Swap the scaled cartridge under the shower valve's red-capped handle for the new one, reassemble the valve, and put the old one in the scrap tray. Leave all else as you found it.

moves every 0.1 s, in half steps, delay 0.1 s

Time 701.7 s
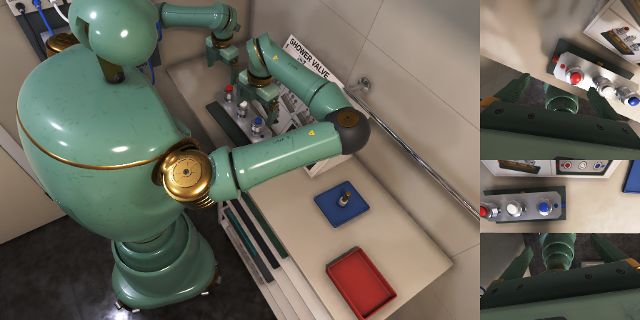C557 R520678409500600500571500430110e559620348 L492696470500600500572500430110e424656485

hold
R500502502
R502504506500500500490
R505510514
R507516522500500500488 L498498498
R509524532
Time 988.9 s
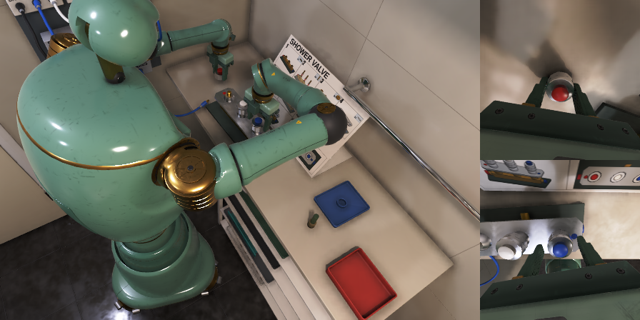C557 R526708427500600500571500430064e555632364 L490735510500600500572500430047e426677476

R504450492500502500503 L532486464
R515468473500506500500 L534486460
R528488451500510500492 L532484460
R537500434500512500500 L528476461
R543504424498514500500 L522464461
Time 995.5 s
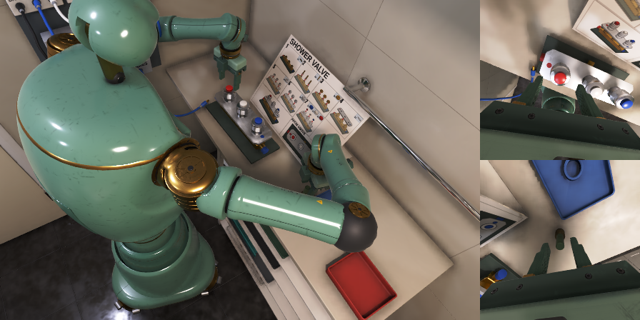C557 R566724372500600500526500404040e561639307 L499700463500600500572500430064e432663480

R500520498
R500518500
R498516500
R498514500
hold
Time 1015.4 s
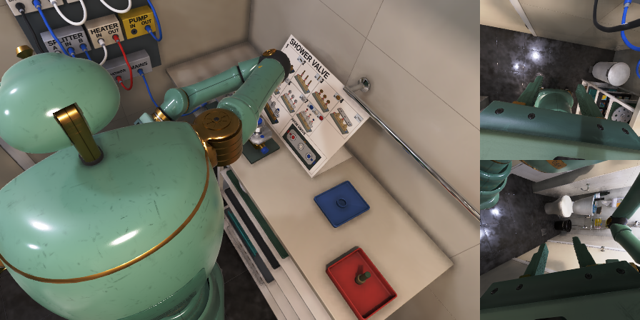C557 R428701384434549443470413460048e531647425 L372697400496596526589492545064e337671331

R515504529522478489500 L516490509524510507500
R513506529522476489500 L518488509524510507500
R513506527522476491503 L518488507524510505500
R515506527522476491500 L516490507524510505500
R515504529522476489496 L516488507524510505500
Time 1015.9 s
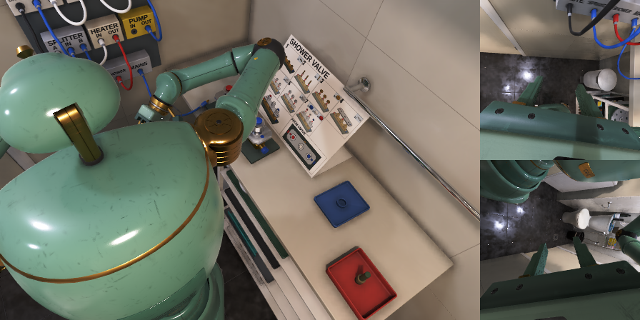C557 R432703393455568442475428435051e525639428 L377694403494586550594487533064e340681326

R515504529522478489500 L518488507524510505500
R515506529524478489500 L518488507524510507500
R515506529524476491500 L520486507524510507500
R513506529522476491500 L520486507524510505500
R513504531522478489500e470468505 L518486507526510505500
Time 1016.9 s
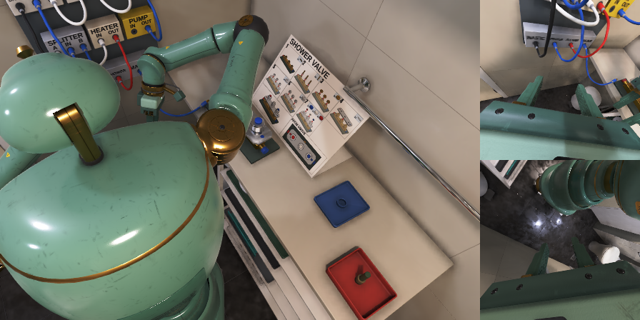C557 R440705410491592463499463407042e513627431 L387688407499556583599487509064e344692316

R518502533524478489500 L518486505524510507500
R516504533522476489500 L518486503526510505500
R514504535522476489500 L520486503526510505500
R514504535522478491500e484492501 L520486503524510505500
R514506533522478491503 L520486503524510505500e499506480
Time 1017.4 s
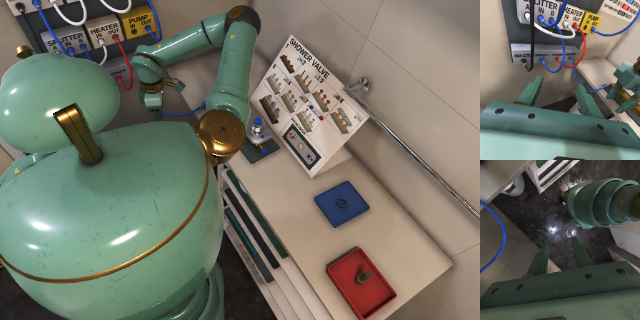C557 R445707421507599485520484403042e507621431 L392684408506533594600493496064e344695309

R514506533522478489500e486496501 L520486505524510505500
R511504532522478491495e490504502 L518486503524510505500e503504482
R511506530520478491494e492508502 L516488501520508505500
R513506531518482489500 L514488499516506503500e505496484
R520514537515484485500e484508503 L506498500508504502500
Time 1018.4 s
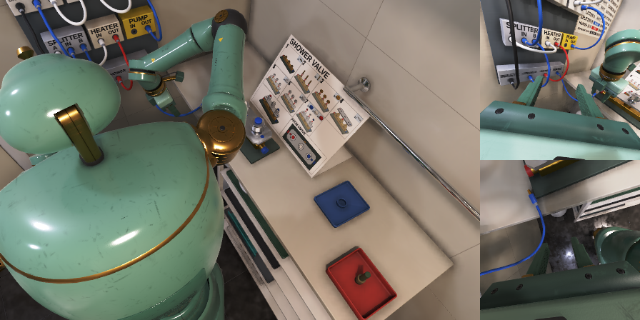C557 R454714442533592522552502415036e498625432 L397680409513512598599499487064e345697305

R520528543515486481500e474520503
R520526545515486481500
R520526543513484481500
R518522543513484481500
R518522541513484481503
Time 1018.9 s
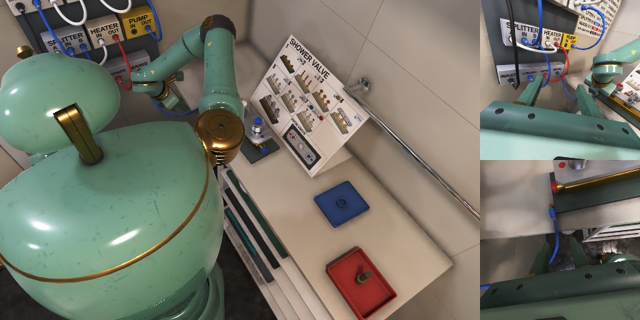C557 R459722455544581539564502423036e490630433 L397680409513512598599499487064e345697305

R518520539513486481500
R516516535511488485496
R511512524508490490500
R507508514506494494500
hold
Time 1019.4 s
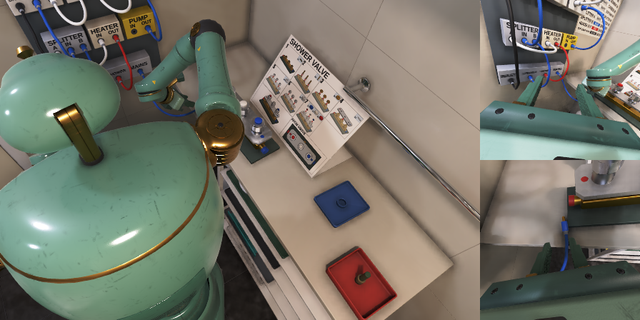C557 R463726463549572550572500430034e485633432 L397680409513512598599499487064e345697305

hold
R502498500
hold
hold
hold
R504504500
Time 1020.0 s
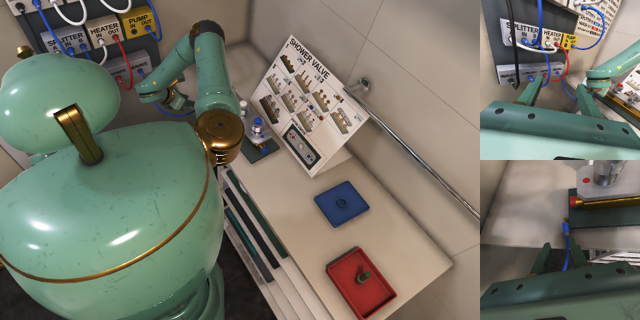C557 R463726463549571551572500430034e485633432 L397680409513512598599499487064e345697305

R510508504
R518512505500502500500
R524516507500504500500
R526518509500504500500
R526516509e522520503
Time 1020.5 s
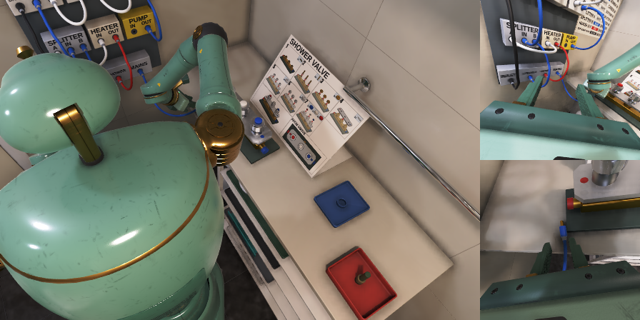C557 R468730465550571549570500429034e487636433 L397680409513512598599499487064e345697305

R522514507500502500500
R516512505500502500500e518518501
R512510505
R508508506
R506508504
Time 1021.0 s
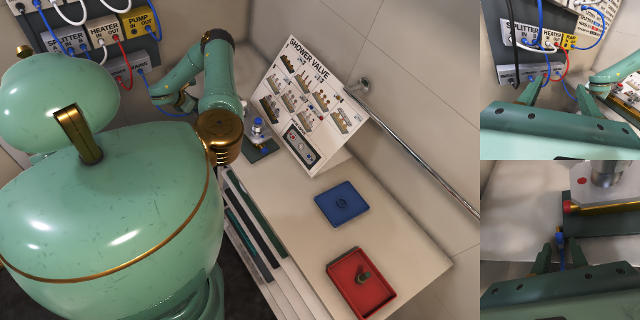C557 R473734467551571549569500428034e492640433 L397680409513512598599499487064e345697305

R506510504
R506510506
R506508506
R506506504
R506506504
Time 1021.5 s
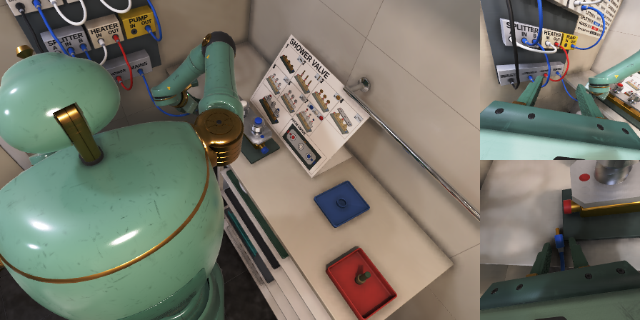C557 R474736469551571549569500428034e493642433 L397680409513512598599499487064e345697305

hold
hold
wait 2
R500500500500500500466
hold
hold
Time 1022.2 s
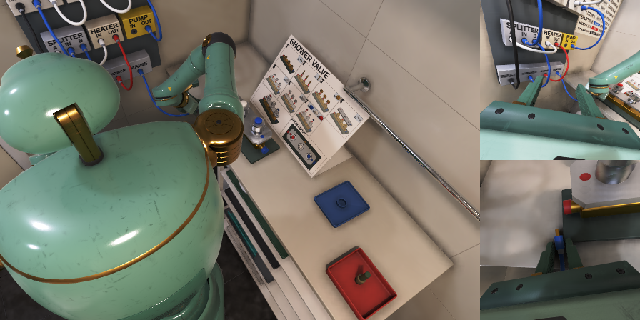C557 R475737469551571548569499428015e492642433 L397680409513512598599499487064e345697305

hold
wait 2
R498494498 L506496502
R496486498 L510494504500498500500
R496480498 L512494503500496500500
R496476496 L514492503500496500500
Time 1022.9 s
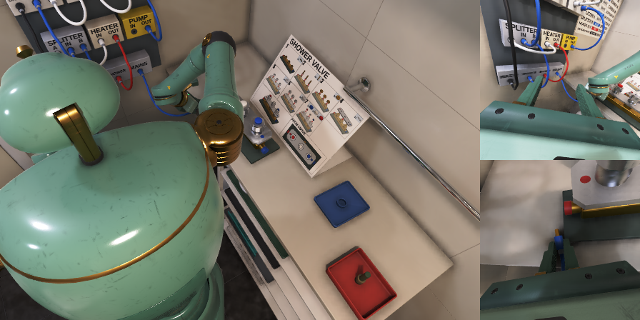C557 R474734469551571549569500428014e493640433 L399679410512512599599499488064e347698307

R494476494 L516492503500496500500
R492476494 L516492503500496500500
R490474496 L514490505500496500500
R490474498 L514490505500496500500
R486474501498492498500 L514490505500496500500
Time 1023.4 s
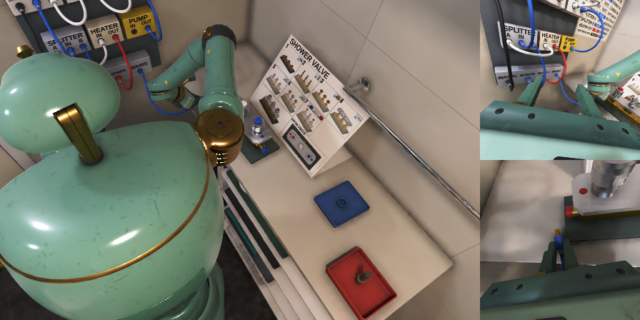C557 R472728468551571549569500428014e493636433 L403677411508512599600499492064e352700310

R480472503496482494500 L514492503500496500500
R476470507494478494500 L514492503500496500500
R474470507494478494500 L516492503500496500500
R472470507494478494500 L516494503500496500500
R474470507494478494500 L514494503500496500500
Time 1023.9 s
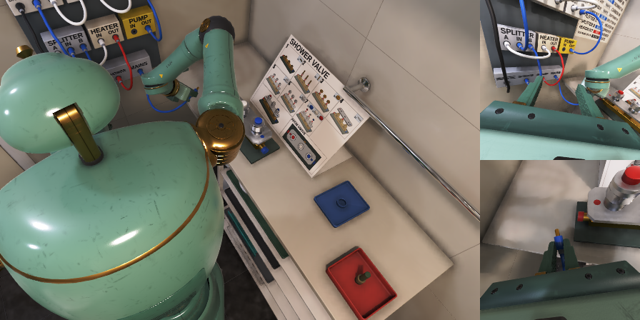C557 R465720470545571554582492443014e491629433 L407675413504513599600499496064e359703315

R474470507494478494500 L514492503
R472470507494478494500 L516492503500496500500
R472470505492478494500e508488500 L516492503e519502517
R474472505492478494500e516496501 L514492503500496502500
R474472507494478494500 L512492503500496502500e519502513
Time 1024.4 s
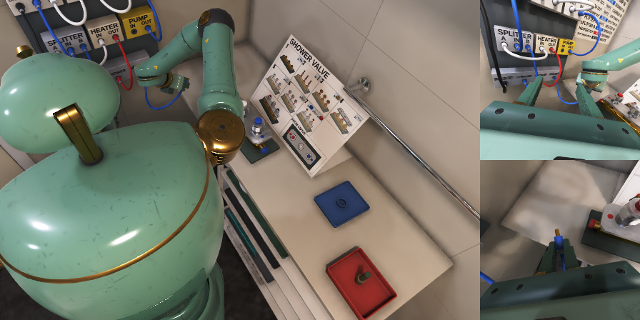C557 R457712471537573558591484463014e492624432 L411673414501512599600500499064e365705320

R472470507494478494500 L510492504
R472468505494478496500 L506494500
R474472503494476496500
R472470507494476494500
R470470509494478494500
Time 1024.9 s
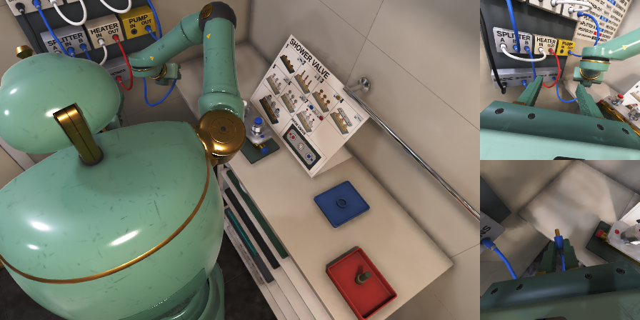C557 R450703473527575560596477486014e492618431 L413673415500513599600500500064e367704321

R470472507496480494500e498490498
R472472505496480492500e502498500 Le502502500
R476474505498480490500e502502500 L502500498500498500500
R478478507500480490500 Le502508504
R476472509502482490500
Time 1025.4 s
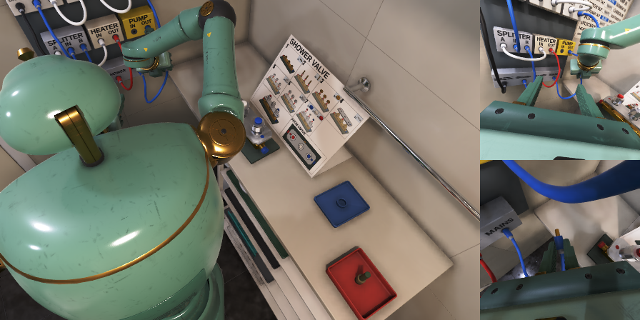C557 R443697475522575562595469504014e491617430 L413673415499513599600500501064e368706321

R476470505502482490500
R474476505500480490500
R472474509500480490500
R474474509500482490500
R476474505500482490500 L500498498
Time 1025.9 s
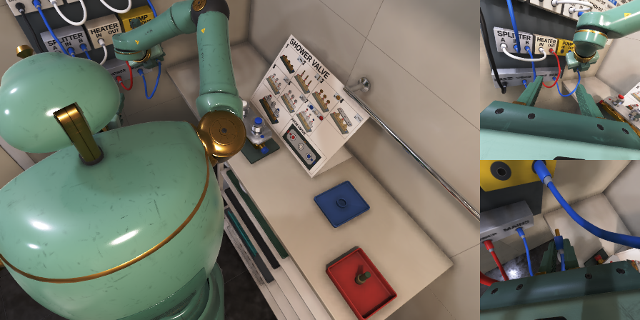C557 R435689478517573566588459522014e487612428 L413673415499513599600500501064e368705321

R476472505502480490500
R476472507502480490500
R476476507500480490500
R476476507500480490500
R476474507500482490500
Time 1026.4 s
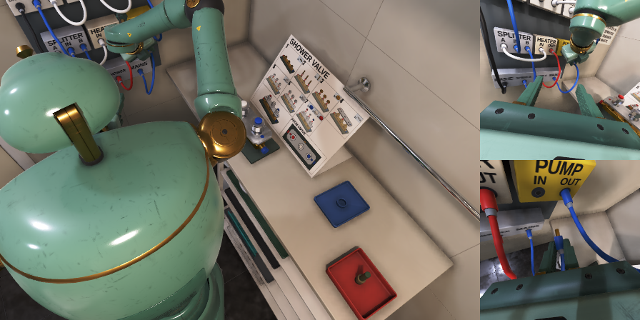C557 R429682480512571569578450538014e484608426 L413672415499513599600500501064e367705321

R476476505500482490500
R480482503502486494500
R488488503502490496500
R494492500
hold
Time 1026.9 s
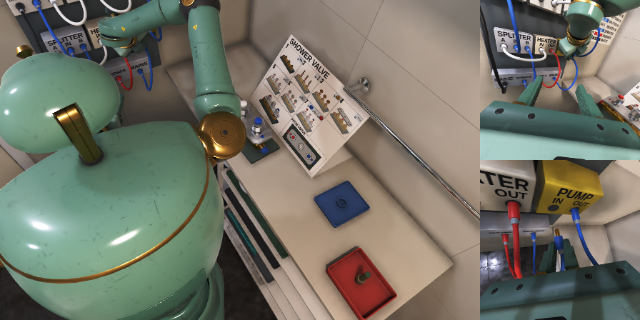C557 R424678481508570571570445546014e482607425 L413672415499513599600500501064e368705321

hold
hold
R498500502498500500500
R496500506
R494498510
R495496512
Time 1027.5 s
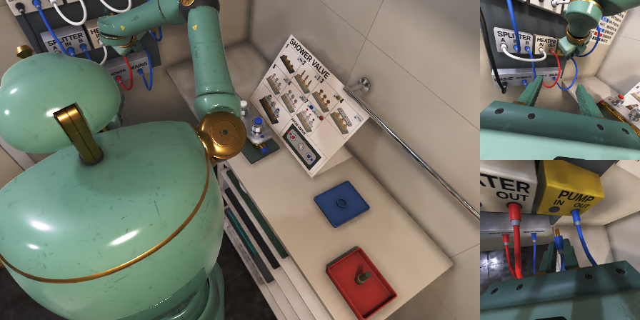C557 R423678482508571570570446547014e481607425 L413672415499513599600500501064e368705321

R492498510
R492500508498502500500
R492498508
R492496510
R492498510500500498500
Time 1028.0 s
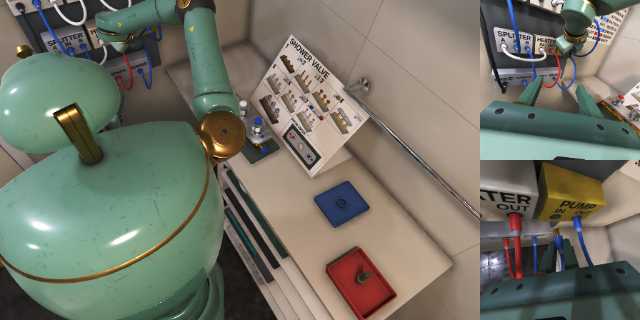C557 R421678486509571569570446546014e478609425 L413672415499513599600500501064e368705321

R492500510
R494500510
R496498508
hold
hold
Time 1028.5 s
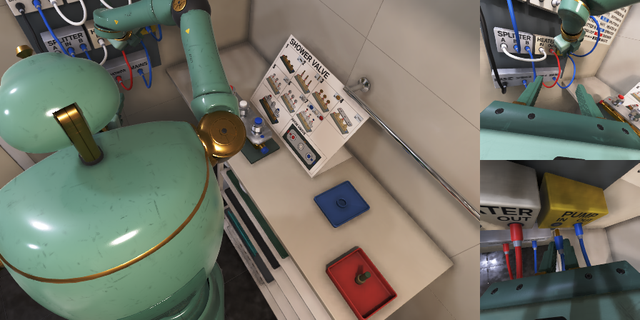C557 R420678488510571569570445547014e476611425 L413672415499513599600500501064e368705321

hold
R500498500
hold
R500498500
R498496500
R496496502500498502500
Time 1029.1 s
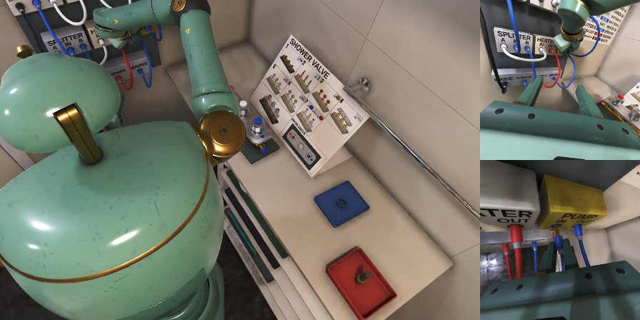C557 R420678489510571569570445547014e476611425 L413672415499513599600500501064e367705321

R496498502
R498500504
hold
R498498502
R498498502
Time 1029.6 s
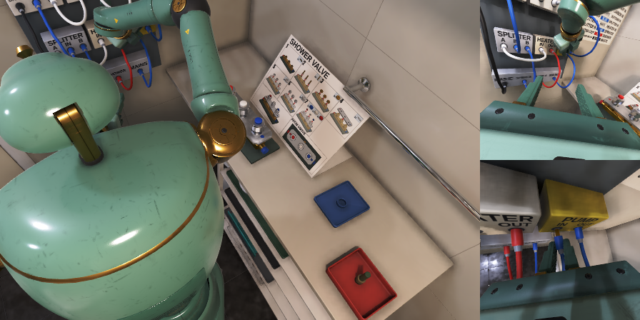C557 R419678490509571570570446547014e476611426 L413673415499513599600500501064e367705321

R498498502
R498500502
hold
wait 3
R498498500
R496498502
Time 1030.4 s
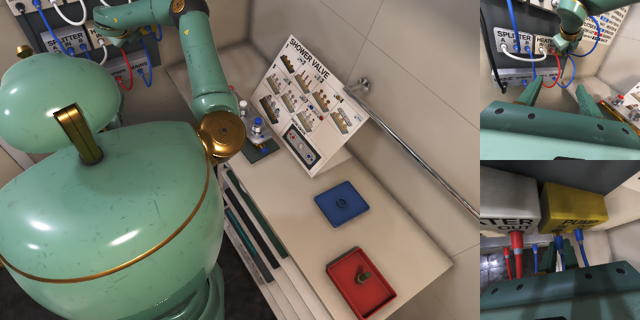C557 R418678491509571570570446547014e475612426 L413672415499513599600500501064e368705321

R496498502
R496498504
R494498504
R494498506
R494498506
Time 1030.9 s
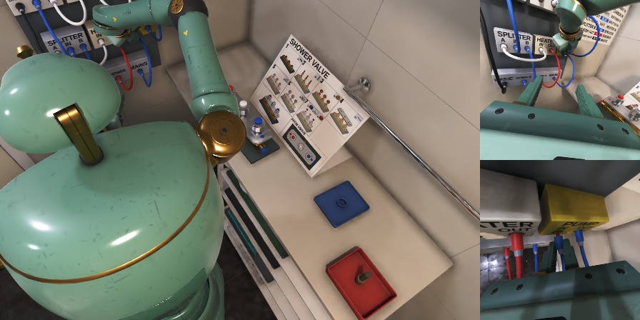C557 R418678491509572569570446547014e474612426 L413672415499513599600500501064e368705321

R494498504
R494498506
R492498506
hold
hold
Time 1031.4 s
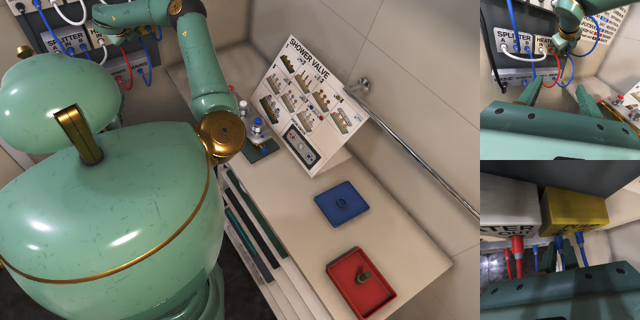C557 R418678492510572569570446547014e473613425 L413672414499512599600500501064e368705321

R492498506
R492500508502496502500
R490500508
R490500510502496502500
hold
hold
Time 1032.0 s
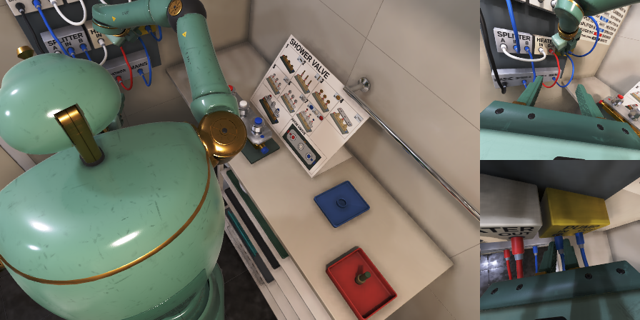C557 R417678493509571569570446547014e473613426 L413672414499512599600500501064e368705321

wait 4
R492500506
hold
R492500506
hold
hold
R492498506
hold
R490498508
hold
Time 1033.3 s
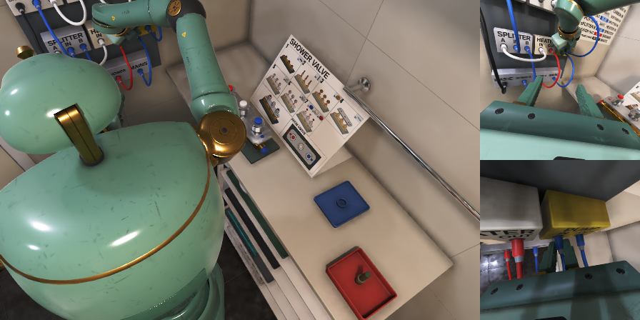C557 R417678493509572569570446547014e473614426 L413672414499512599600500501064e368705321

hold
hold
R492500506
R494498504
R494498502
R496498500
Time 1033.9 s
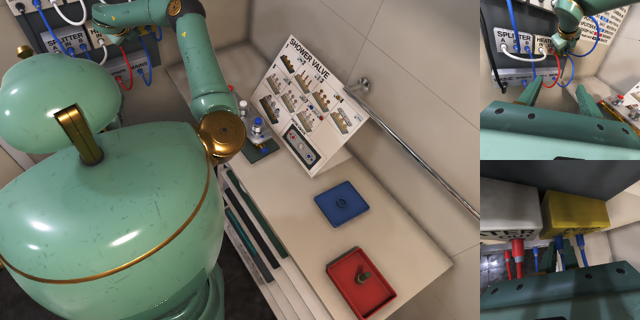C557 R417678493509571569570446547014e473613426 L413672415499513599600500501064e367705321

hold
R496498500502496500514
R496498500502496500511
R498500500
R500500500500500502500
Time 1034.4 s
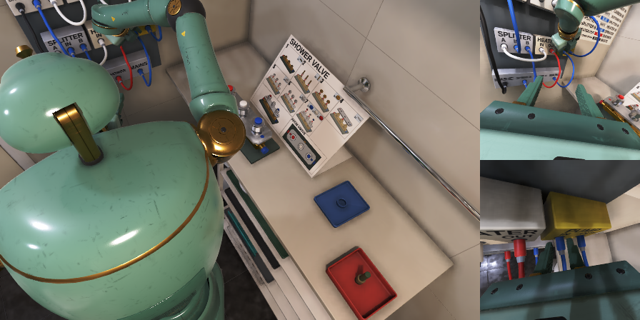C557 R416678493508571570569445548025e473613426 L413672415499513599600500501064e367705321

hold
hold
R502498498
R502494494
R500490492
R499488488
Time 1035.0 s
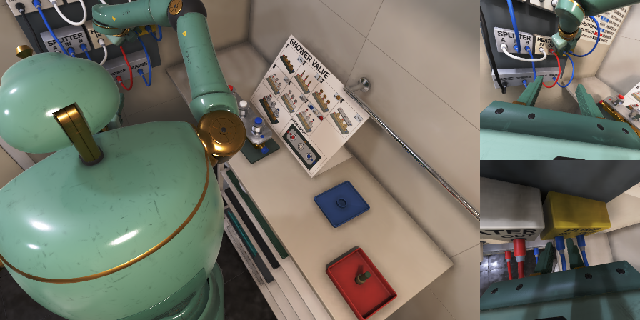C557 R416677493507571570569446548025e474613426 L413672415499513599600500501064e367705321

R499486484
R501486486
R501486486
R501486486
R503488482500500500503e508492500
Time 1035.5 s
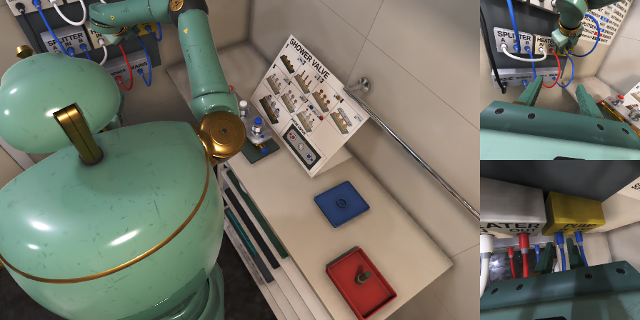C557 R416673489507571570569446548025e475609424 L413672415499513599600500501064e367705321

R505490478
R509492476500500500505
R515492471
R520494465500500500505
R524496463
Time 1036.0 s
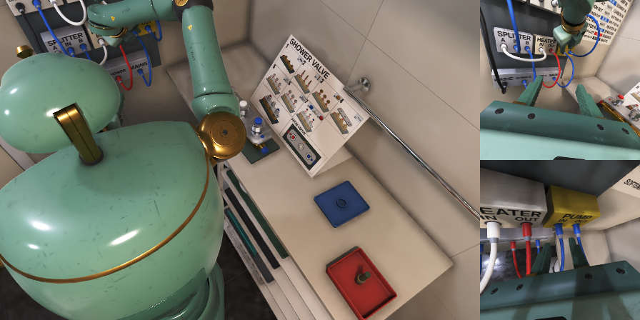C557 R418671483507571571569446548033e479606424 L413672415499513599600500501064e367705321

R522498465498500498505
R522498465
R522496465500502500505
R520496465
R519496467
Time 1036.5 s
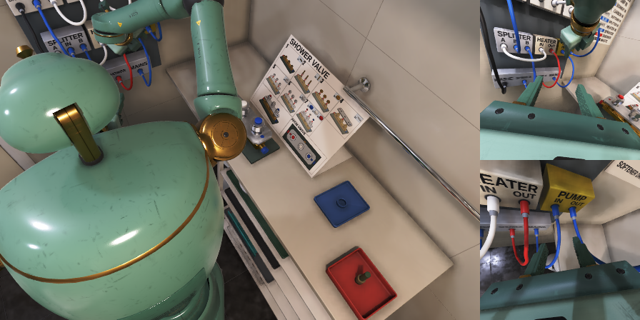C557 R425670472507571571569446547048e486599422 L413672415499513599600500501064e367705321

R515498475
R509498486
hold
R502500498500500500505
hold
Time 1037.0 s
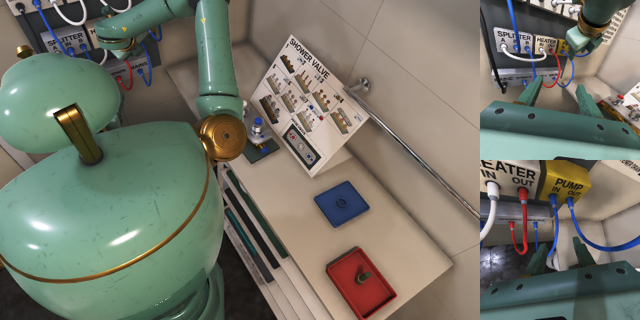C557 R428670468507571570569446547048e488598421 L413672415499513599600500501064e368705321

hold
R500498498500500500497
hold
hold
hold
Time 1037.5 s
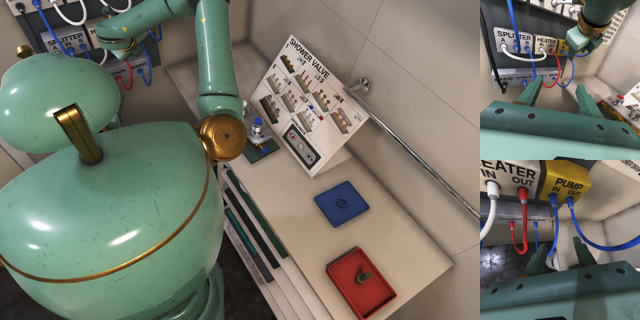C557 R428670467507571570569445547050e488598421 L413672415499513599600500501064e368705321

R506498498498500500500
R512498495496500502503
R522498491496500506500
R532498489494500510506
R541500488492500510500
R547502488492500510503e574518509
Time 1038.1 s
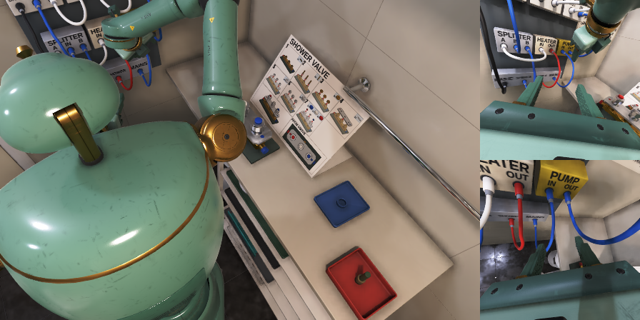C557 R432670466504573568572450549056e495598422 L413672415499513599600500501064e367705321

R547502488493500512500
R547502488491500512504
R545500486491500512500e576528497
R545500486493500512503e578540496
R547502486492500510500
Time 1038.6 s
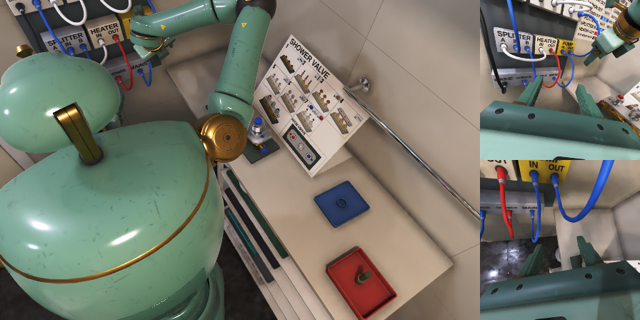C557 R445670462495578562576463553063e516603422 L413673415499513599600500501064e367704321

R545502486492502510500
R539500484492500510500e565538485
R535500486492500510503
R526500493e540534488
R516500495498500504500 Le500502500
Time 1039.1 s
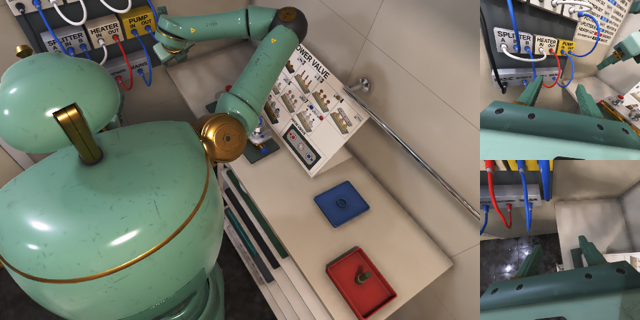C557 R457671458486581556580476555069e535614418 L413672415499513599600500501064e367704321

hold
hold
hold
hold
hold
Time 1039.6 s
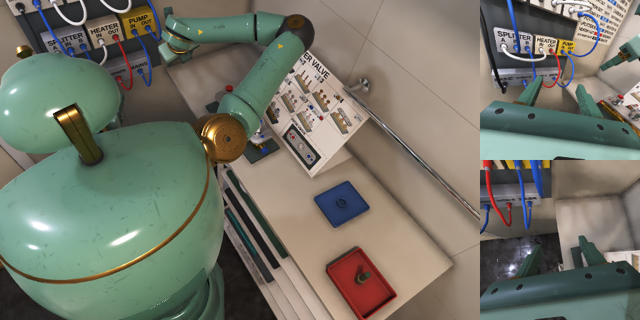C557 R459671458484582556580477555069e538616417 L413672414499513599600500501064e367705321

hold
hold
hold
hold
hold
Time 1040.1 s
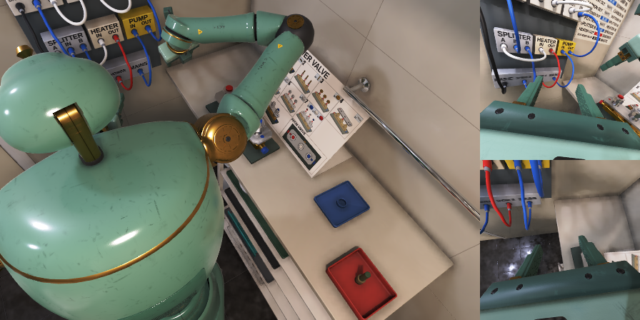C557 R459671458485582556580477555069e538616417 L413672415499513599600500501064e367705321

hold
hold
hold
hold
hold
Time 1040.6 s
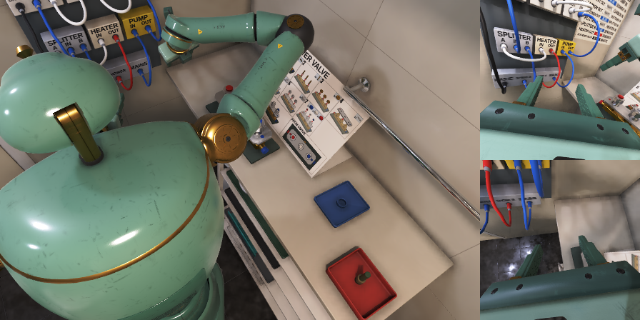C557 R459671458485582556580477555069e538616417 L413672415499513599600500501064e367705321

done
